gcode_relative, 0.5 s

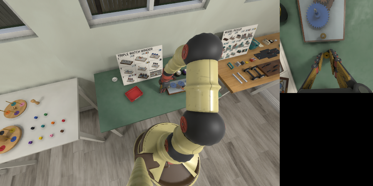R 513 -65 26, 0 0 -100, -99 -14 0, 23. Base. Camera 42 185 886, 47 -4 -88, -9 -100 0

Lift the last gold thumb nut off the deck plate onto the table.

G91 G1 X0.3 Y0.0 Z-1.1 A0.0 B0.0 C0.0 S17.7
